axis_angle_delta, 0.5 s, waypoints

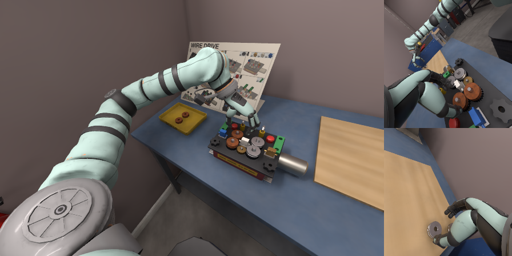R 681 -395 63, 0 0 -100, 90 43 0, 49, tips 12 8 104, 20 69 105, 6 70 105. L 490 117 114, 0 0 -100, -5 100 0, 45, tips 13 -11 105, 20 -67 106, 6 -68 105. Base. Camera 192 49 415, 54 47 -70, 55 -83 -14

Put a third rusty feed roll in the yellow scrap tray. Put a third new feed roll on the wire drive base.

right position: 0.1 -0.1 -0.7; rotation: -0.12 -0.09 -0.99 2.8; gripper: 5.0; thumb: 0.0 -0.1 0.0; middle: 0.0 0.0 0.0
left position: 0.0 0.1 0.0; gripper: 4.5; thumb: 0.0 0.1 0.0; middle: 0.0 0.0 0.0
base: 0.0 0.0 0.0
